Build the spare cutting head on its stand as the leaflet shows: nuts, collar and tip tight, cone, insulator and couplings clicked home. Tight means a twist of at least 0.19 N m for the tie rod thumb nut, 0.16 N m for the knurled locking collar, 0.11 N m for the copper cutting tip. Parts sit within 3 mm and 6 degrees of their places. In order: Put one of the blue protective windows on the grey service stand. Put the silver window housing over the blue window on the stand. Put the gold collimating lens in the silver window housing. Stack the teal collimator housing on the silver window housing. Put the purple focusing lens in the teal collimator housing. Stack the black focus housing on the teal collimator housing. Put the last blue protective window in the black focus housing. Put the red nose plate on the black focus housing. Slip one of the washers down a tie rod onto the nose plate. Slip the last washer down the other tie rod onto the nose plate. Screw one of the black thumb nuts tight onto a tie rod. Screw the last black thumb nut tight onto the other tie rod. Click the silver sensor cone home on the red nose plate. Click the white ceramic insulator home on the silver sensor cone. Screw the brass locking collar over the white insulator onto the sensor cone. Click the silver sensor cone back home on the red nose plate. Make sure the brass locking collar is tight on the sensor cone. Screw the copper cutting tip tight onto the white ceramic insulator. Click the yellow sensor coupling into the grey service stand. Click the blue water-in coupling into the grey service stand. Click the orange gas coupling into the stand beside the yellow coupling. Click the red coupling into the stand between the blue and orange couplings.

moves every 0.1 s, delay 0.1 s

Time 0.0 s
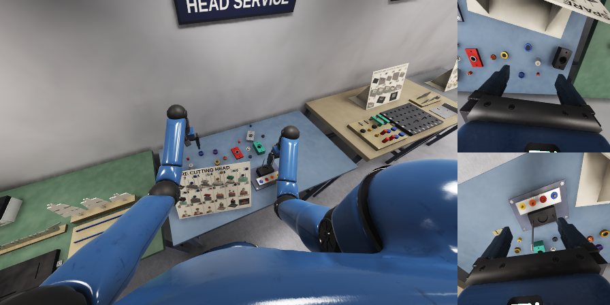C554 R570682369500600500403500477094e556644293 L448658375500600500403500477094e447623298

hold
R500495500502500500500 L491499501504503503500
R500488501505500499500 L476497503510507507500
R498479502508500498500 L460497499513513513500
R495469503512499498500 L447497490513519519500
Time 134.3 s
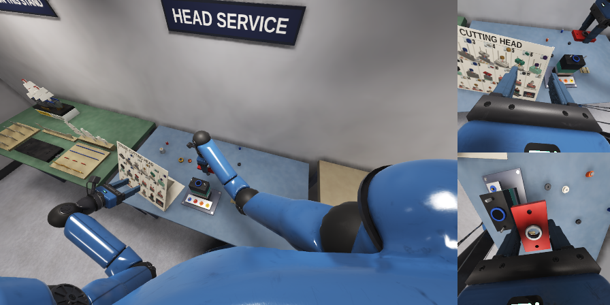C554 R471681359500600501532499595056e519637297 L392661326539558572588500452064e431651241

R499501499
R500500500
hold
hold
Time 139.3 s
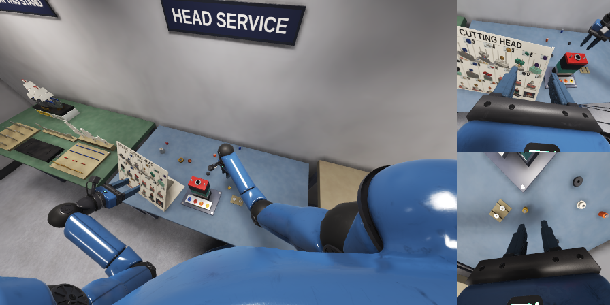C554 R502708354500600500426500567031e536647284 L392660326539558572588500452064e431651241

R522534458500471500500
R516533461500475499500
R510530468500481499500
R507527477500487500500
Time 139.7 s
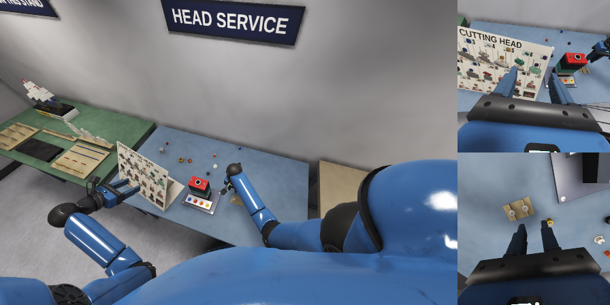C554 R508720339500600501408500540031e544651268 L392660326539558572588500452064e431651241

R504521487499492500500
R501515494499496500500
R500508498500498500500
hold
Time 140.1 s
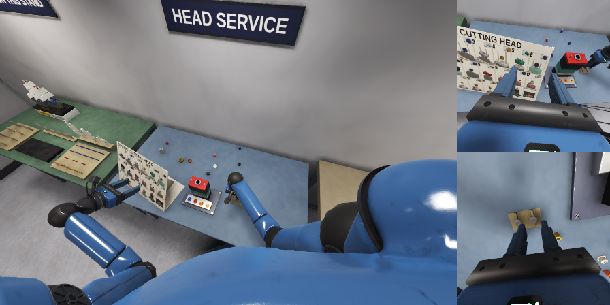C554 R509728335500600500405500532031e545651266 L392661326539558572588500452064e431651241

R500500500
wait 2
R500509500
R501519500
R501521500
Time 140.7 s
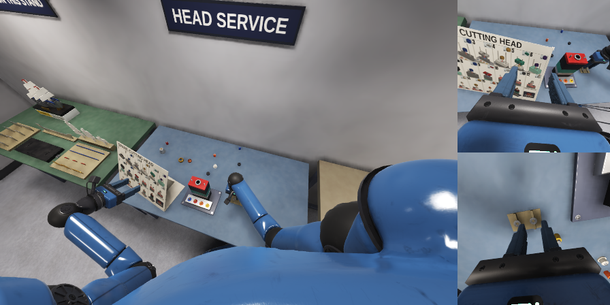C554 R509731335500600500405500532031e544651267 L392661326539558572588500452064e431651241

R500518500
R500512499
R500505499
R500502500
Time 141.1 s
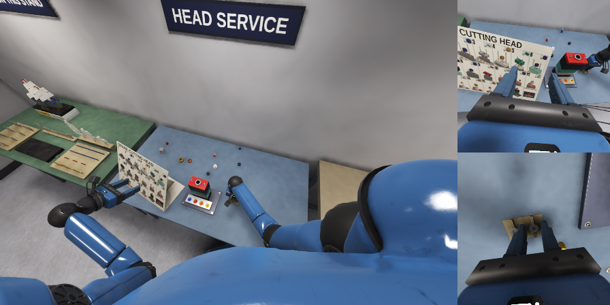C554 R510738335501600500405501532031e544651268 L392661326539558572588500452064e431651241

hold
hold
R500499500500500501469
hold
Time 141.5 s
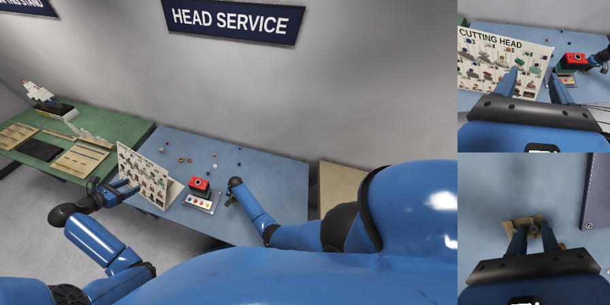C554 R510738335500600500405500532031e544651268 L392661326539558572588500452064e431651241

hold
hold
hold
hold
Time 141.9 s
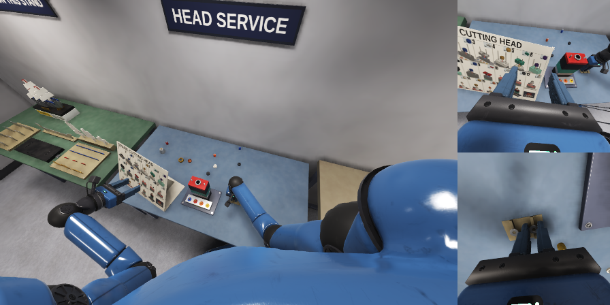C554 R510738335500600500405500532017e544651268 L392661326539558572588500452064e431651241

hold
hold
R500492500
R499484502500501500500
R497477510500505500500
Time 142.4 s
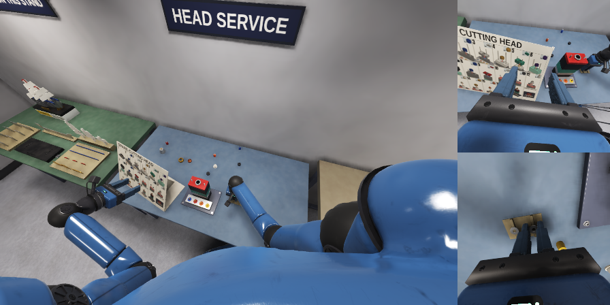C554 R509734336499600500406499533017e544651267 L392661326539558572588500452064e431651241

R494472520500510500500
R488468533500516499500
R482466542499521499500
R476465544499526500500
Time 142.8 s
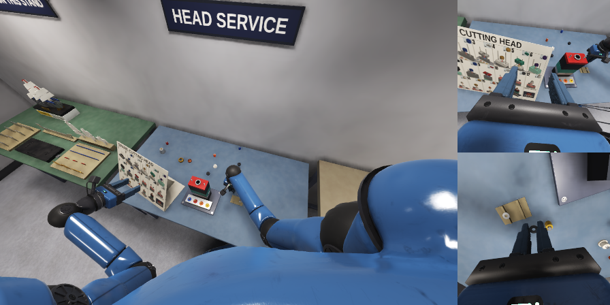C553 R504720349500600500416500554017e539649279 L392660326539558572588500452064e431651241

R471463542500530500500
R465461536501532500500
R461460528501533500500
R456460516500534500500
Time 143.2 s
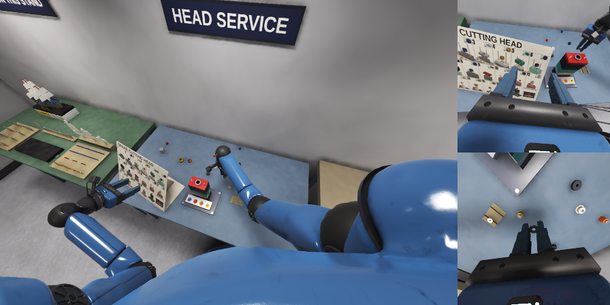C554 R489704365500600500451500587017e528641295 L392661326539558572588500452064e431651241

R453460504500534501500
R451464489500533501500
R452468477500531500500
R457475468500527500500
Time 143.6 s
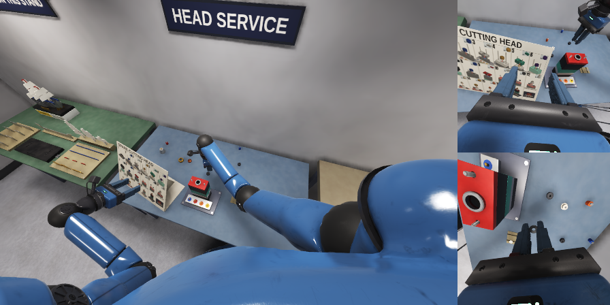C554 R468688362500600500499500600017e517635298 L392661326539558572588500452064e431651241

R463481465500523500500
R471489466500518500500
R478494471500513501500
R486500480500508501500
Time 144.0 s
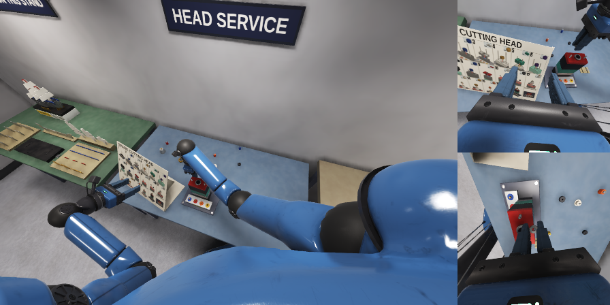C554 R454682348500600501527499596017e512635293 L392661326539558572588500452064e431651241

R492504488499505500500
R496505494
R498502498
hold
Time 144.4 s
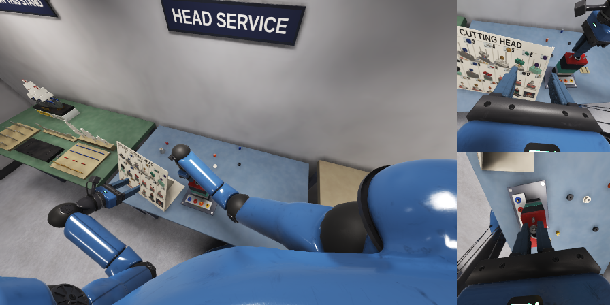C554 R452683344500600500531500595017e511636291 L392661326539558572588500452064e431651241

R500500500
hold
hold
R498503501
R496506503501501500500
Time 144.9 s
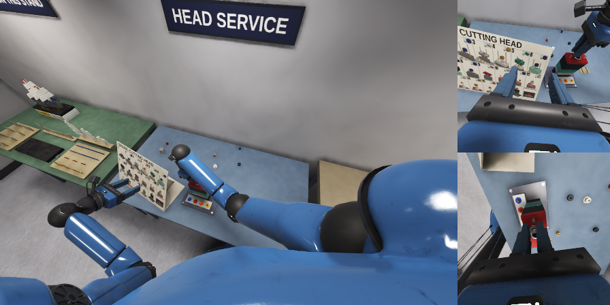C554 R451684344500600500531500595017e510635291 L392660326539558572588500452064e431651241

R497507502
R498505501
R499504500
R500502500
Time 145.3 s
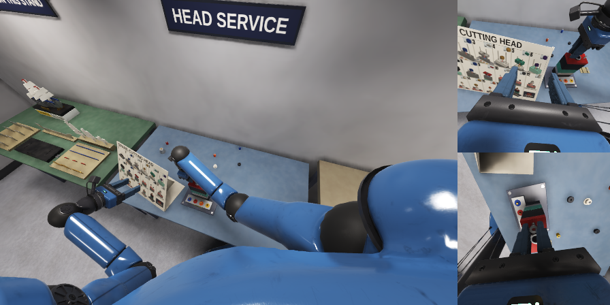C554 R450687345500600501532499595017e510635292 L392661326539558572588500452064e431651241

R500503500
R500504500
R500504500
R500504500
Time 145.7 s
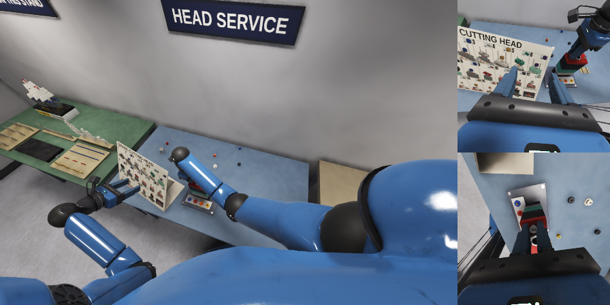C554 R450688345500600501532499595017e510635292 L392661326539558572588500452064e431651241

hold
hold
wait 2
R500502500
R500504500
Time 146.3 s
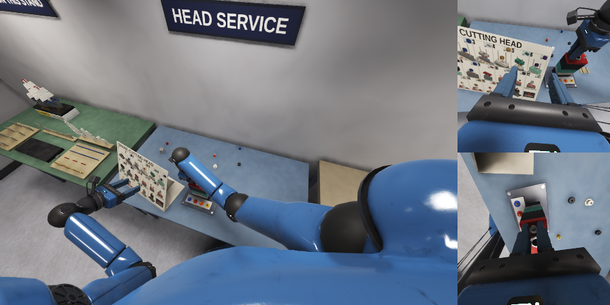C554 R450689345500600501532499595017e510635292 L392661326539558572588500452064e431651241

R500504500
R500504500500500501510
hold
hold
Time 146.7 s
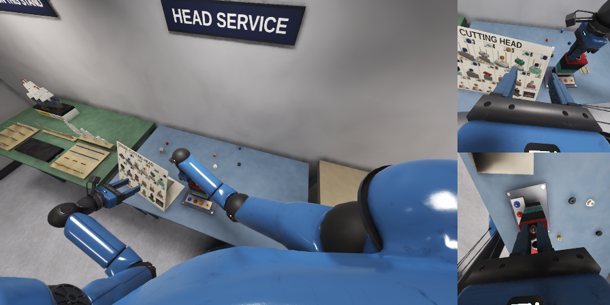C554 R450690345499600501532499595017e510635292 L392661326539558572588500452064e431651241

hold
hold
hold
hold
hold
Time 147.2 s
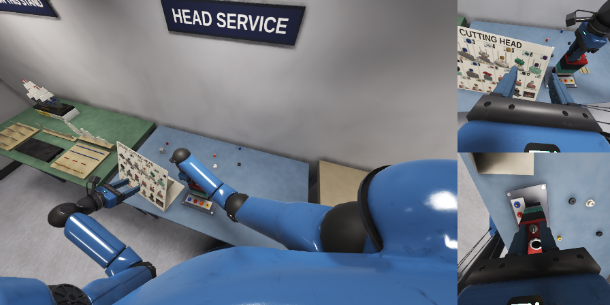C554 R450690345499600501532499595026e510635292 L392661326539558572588500452064e431651241

R501495499
R502487501500499500500
R506482508500497500500
R514482516500494499500
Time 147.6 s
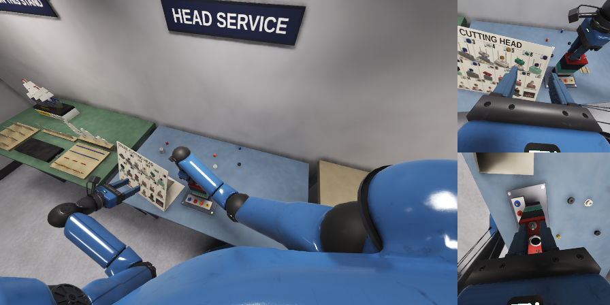C554 R452685348500600501529499596027e511635292 L392661326539558572588500452064e431651241

R526491526500489500500
R537502534500484500500
R544512534500481499500
R548517530500478499506
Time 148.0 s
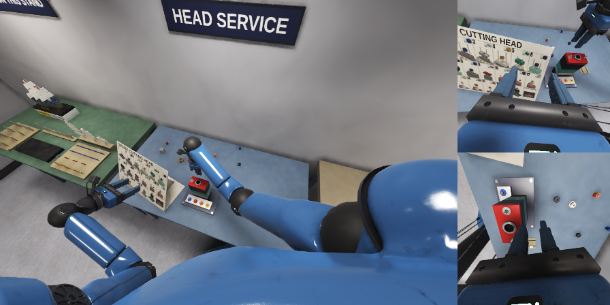C554 R466686360500600501508499600027e517635297 L392661326539558572588500452064e431651241

R550522521500476500500
R551526513500474500513
R550529502500473499500
R549531491500472499510
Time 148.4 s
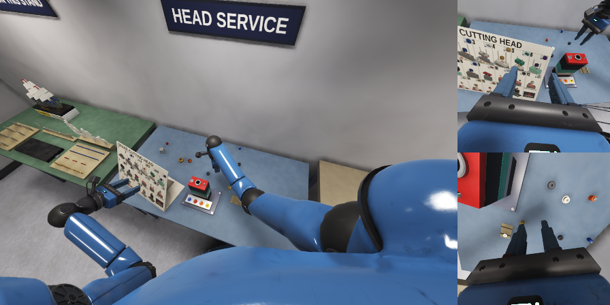C554 R489697366500600500469500595040e528640296 L392661326539558572588500452064e431651241

R546531481500472500500
R542531473500473500500
R537531466500475499500
R533530461500476499500
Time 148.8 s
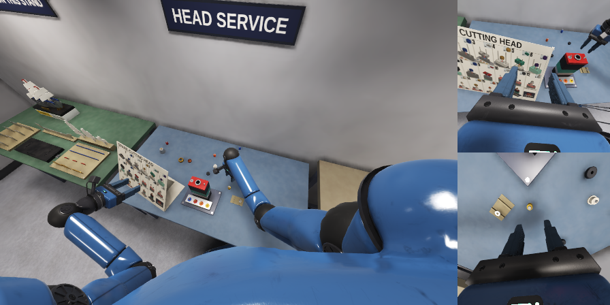C554 R509713352500600500430500572042e539648281 L392661326539558572588500452064e431651241

R527528460500479500500
R521526461500482500500
R515522466500487500500
R511519473500491500500
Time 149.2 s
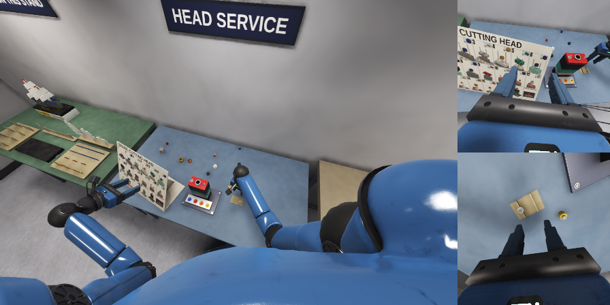C554 R517723338500600500416500554042e547652264 L392660326539558572588500452064e431651241

R507515482500494500500
R504511490500497499500
R501506495500498499500
R500503498500499500500
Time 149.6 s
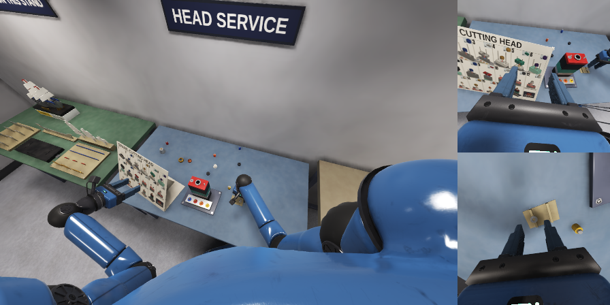C554 R519728332501600500412501548042e548652259 L392661326539558572588500452064e431651241

hold
hold
hold
R499509500
R499518500
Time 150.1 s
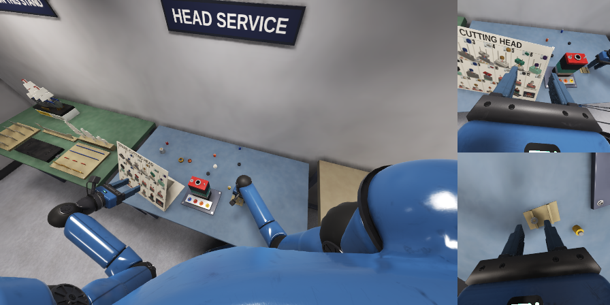C554 R519730332501600500412500548042e548652260 L392660326539558572588500452064e431651241

R499519499500501501500
R499516500
R499511500500500500500
R500506500
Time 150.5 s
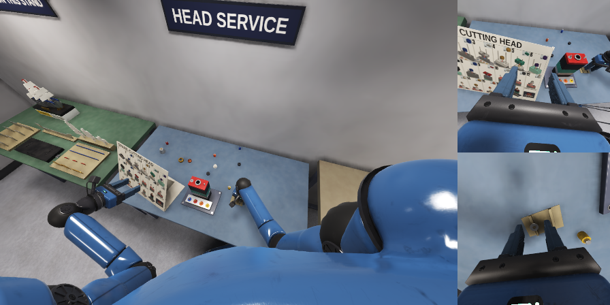C554 R519737332500600500413500549042e547652262 L392661326539558572588500452064e431651241

hold
hold
R500500499500500500460
R500500499500500500460
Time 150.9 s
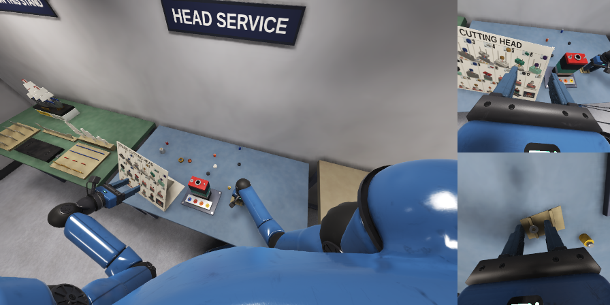C554 R519738332500600500412500548042e547652262 L392661326539558572588500452064e431651241

R500500500500500500460
hold
R500499500500500500466
hold
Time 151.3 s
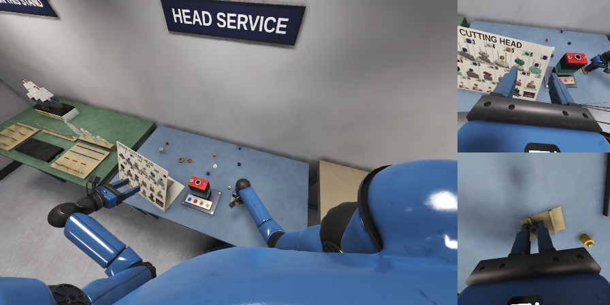C554 R519738332500600500412500548016e547652262 L392661326539558572588500452064e431651241

hold
R500500500
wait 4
R500492500
R500484501500501500500
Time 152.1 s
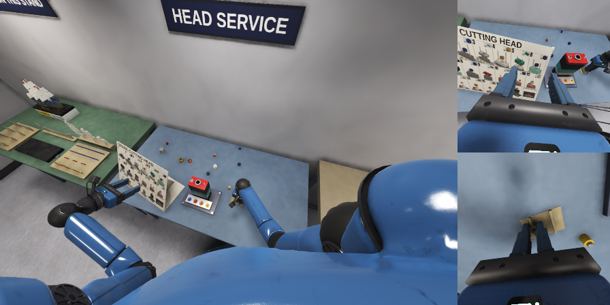C554 R519736332500600500412500548016e548652262 L392661326539558572588500452064e431651241

R498478509500504500500
R495473520500509500500
R490469532500514500500
R485467540499519500500
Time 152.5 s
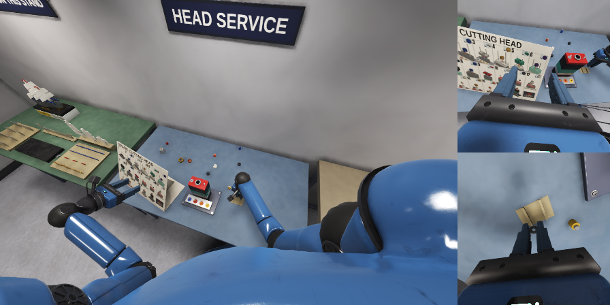C553 R516725340500600500420500560016e545651267 L392660326539558572588500452064e431651241

R481465543499523500500
R477463541500526500500
R471461536500529500500
R466459528500530500500
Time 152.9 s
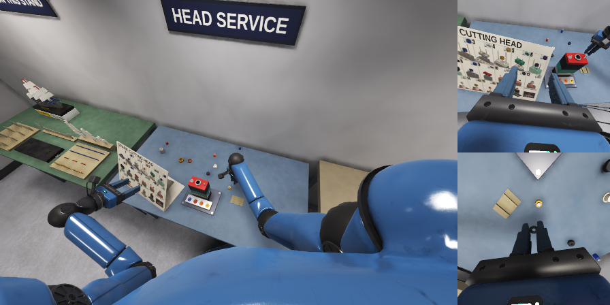C554 R504706359500600499454500589016e538647284 L392661326539558572588500452064e431651241

R462458515500530500500
R459459502500530500500
R457463487500530500500
R458467474500528501500
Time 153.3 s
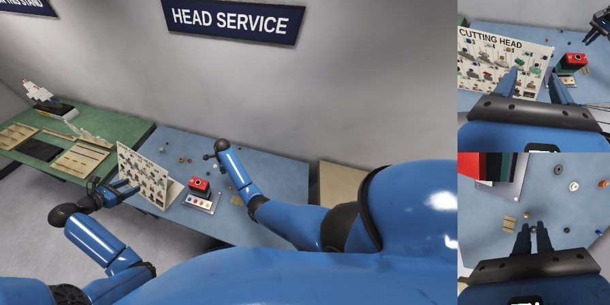C554 R488691360500600500493500600016e529642291 L392661326539558572588500452064e431651241

R463474466500524501500
R469482463499521500500
R476489465499516500500
R482495471500511500500
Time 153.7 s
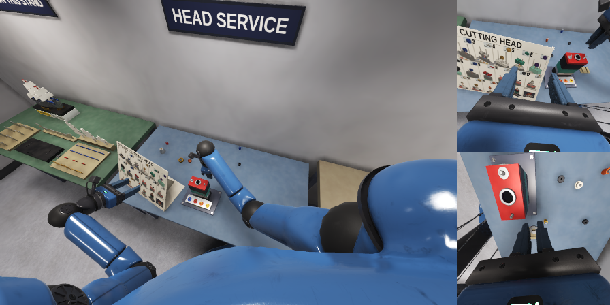C554 R474682345500600500525500597016e525643286 L392661326539558572588500452064e431651241

R488501479500507500500
R493504487499504500500
R497504494
hold
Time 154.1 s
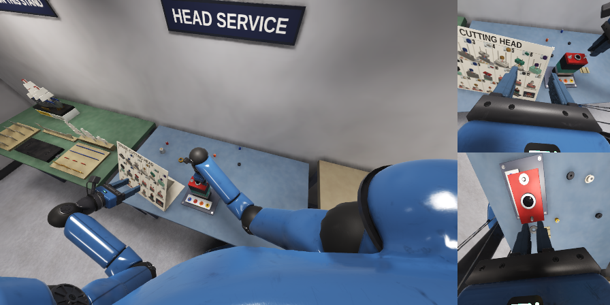C554 R470683338500600500532500595016e524644283 L392661326539558572588500452064e431651241

R500501500
hold
hold
hold
R497504501
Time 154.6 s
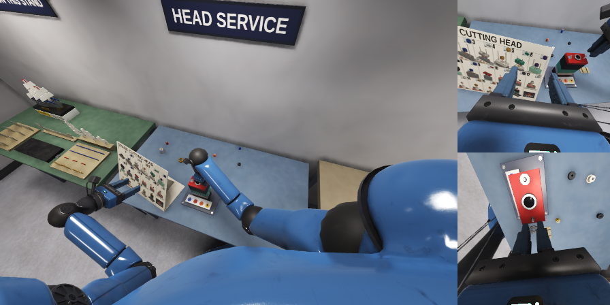C554 R470683338500600500532501595016e524644283 L392661326539558572588500452064e431651241

R494508502501501500500
R495507502
R497505501
R499504501
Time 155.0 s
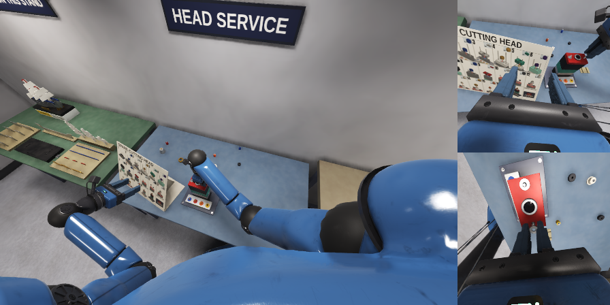C554 R468686339500600500533500595016e523644283 L392661326539558572588500452064e431651241

R500503500
R500503500
R500504500
R500504500
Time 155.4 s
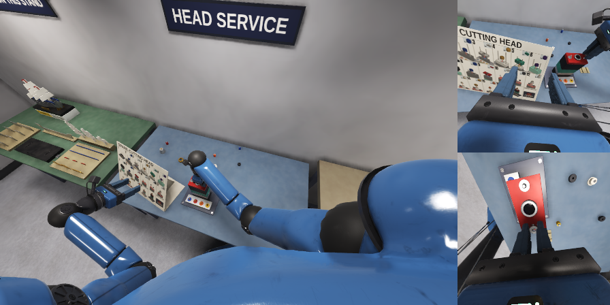C554 R468688339500600500533500595016e523644283 L392661326539558572588500452064e431651241

R500504500
hold
hold
hold
R500502500
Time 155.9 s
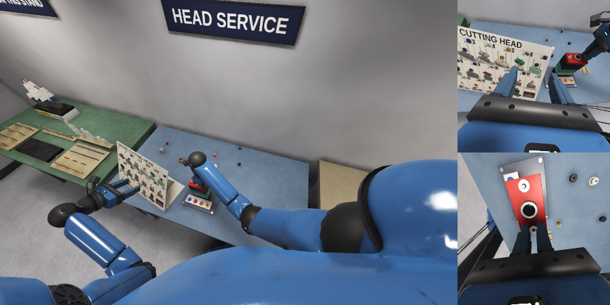C554 R468689339500600500533500595016e523644283 L392661326539558572588500452064e431651241

R500504500
R500505500
R500504500500500500510
hold
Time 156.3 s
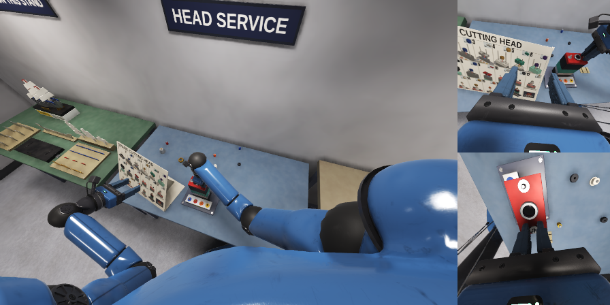C554 R468690339500600500533500595016e524644283 L392660326539558572588500452064e431651241

hold
hold
hold
hold
R500495500
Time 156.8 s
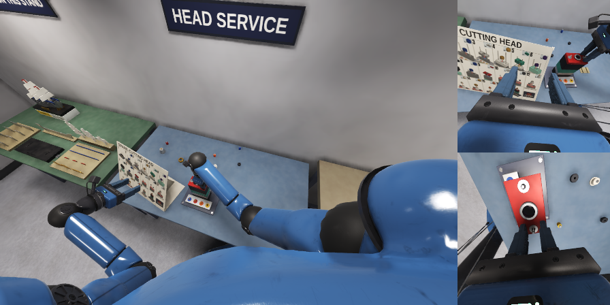C554 R468690339500600500533500595026e523644283 L392661326539558572588500452064e431651241

R501487501
R505480506501501502500
R512479514501503504500
R522491526502507507500
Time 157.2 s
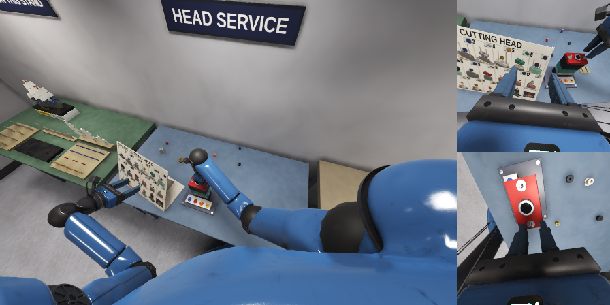C554 R471683342497600501535500594026e525644284 L392661326539558572588500452064e431651241

R530504537504510510504
R534513542506512512500
R535516544508513513515
R535519544509514514500
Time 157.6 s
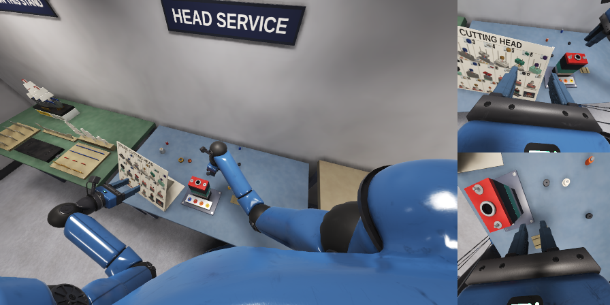C554 R485688360480597511551500586026e534646284 L392660326539558572588500452064e431651241

R533520544510515515522
R533522543511516514500
R534523544513516513500
R534525544513516512500
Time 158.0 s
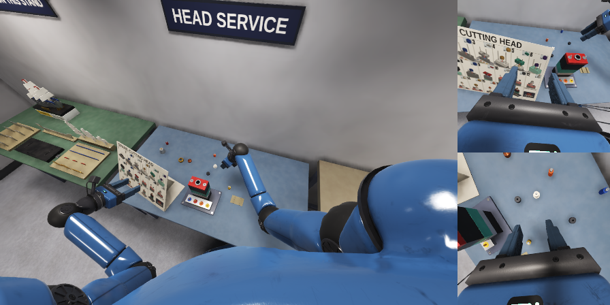C554 R502699382464586536572500570048e542648283 L392660326539558572588500452064e431651241

R534525542513515511500
R532525539512513509500
R528525534510511507500
R521523526508508505500
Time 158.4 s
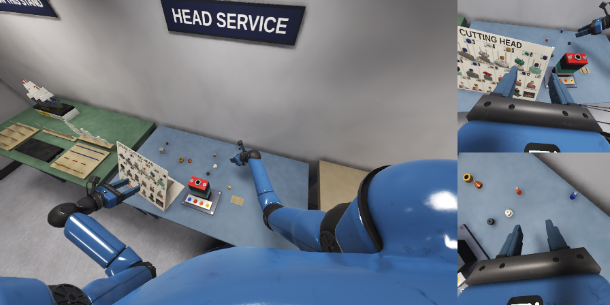C554 R514709397462575554582501557048e546647288 L392660326539558572588500452064e431651241

R515519518505505503500
R509514510503503501500
R504510504502502500500
R501505501
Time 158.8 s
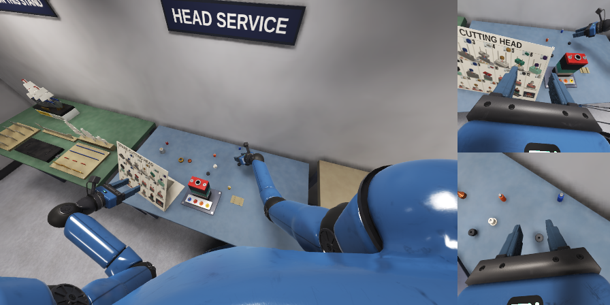C554 R519715402463571560585500552048e547645292 L392661326539558572588500452064e431651241

R500502501
hold
hold
hold
R499502499 L500502500
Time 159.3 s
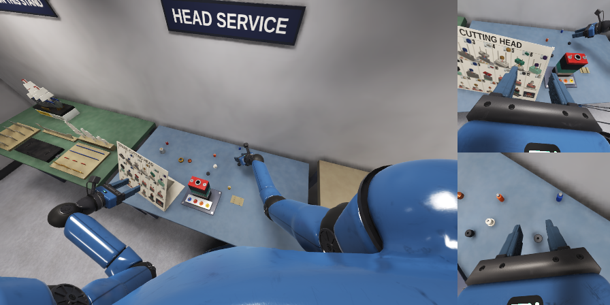C554 R519716402464571560585500552048e547644293 L392661326539558572588500452064e431651241

R500508499e500509499 L500509500e500509500
R500516500e500518499 L500516500e500518500
R500521500e500522499 L500520500e500522500
R500519500e500521499 L500518500e500520500
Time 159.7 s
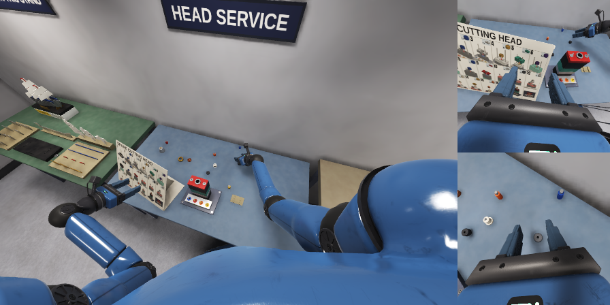C554 R518716402464571560585500552048e546644293 L392661326539558572588500452064e431651241

R500513500e500515499 L500513500e500515500
R500505500e500507500 L500505500
hold
hold
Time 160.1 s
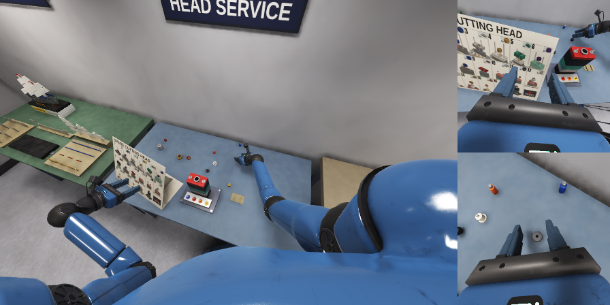C554 R518716402464571560585500552048e546644293 L392660326539558572588500452064e431651241

hold
hold
R501509500
R502518499500500501500
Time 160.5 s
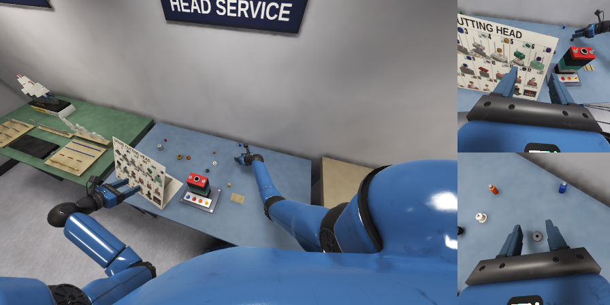C554 R518716402464571560585500552048e546644294 L392660326539558572588500452064e431651241

R503519499
R502516500501500500460
R500511500501500500460
R500506500500500500460 L500500499
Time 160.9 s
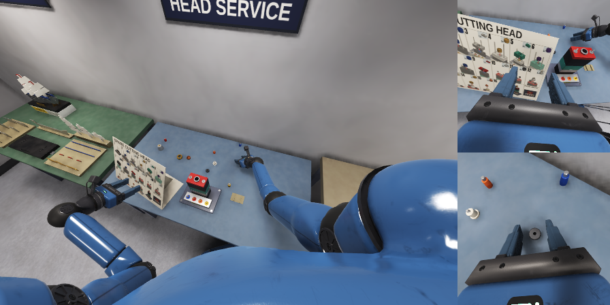C554 R519724402463570560585500552048e546642298 L392660326539558572588500452064e431651241

hold
R500500500500500500460
hold
hold
